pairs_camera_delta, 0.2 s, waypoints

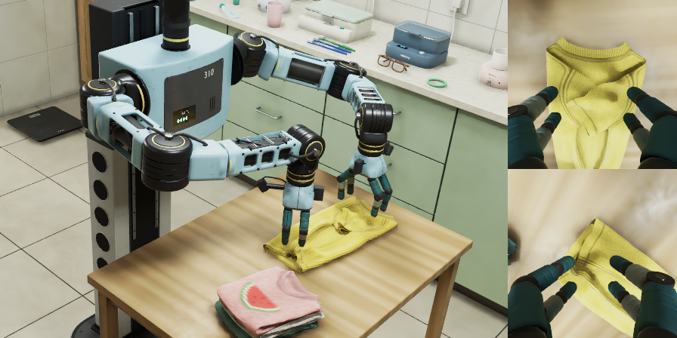R 89 141 1617, -7 87 49, 9 -48 87, 41, tips 19 -28 131, 19 28 131, -19 28 131, -19 -28 131. L 261 75 1755, -7 87 49, 72 38 -58, 81, tips 19 49 131, 19 -49 131, -19 -49 131, -19 49 131. Base. Camera 1766, 7 -87 -49

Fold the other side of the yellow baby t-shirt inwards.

R: position x=+6 y=+4 z=-4 rotation rx=-0.9 ry=+17.6 rz=+9.9 grip=+2 thumb thumb_x=+0 thumb_y=-1 thumb_z=+0 index index_x=+0 index_y=+0 index_z=+0 middle middle_x=+0 middle_y=+1 middle_z=+0 ring ring_x=+0 ring_y=-1 ring_z=+0 | L: position x=+4 y=+2 z=+3 rotation rx=-0.1 ry=+0.8 rz=+0.4 grip=+1 thumb thumb_x=+0 thumb_y=+1 thumb_z=+0 index index_x=+0 index_y=+0 index_z=+0 middle middle_x=+0 middle_y=-1 middle_z=+0 ring ring_x=+0 ring_y=+1 ring_z=+0 | base forward=+0 left=+0 turn_left=+0.0
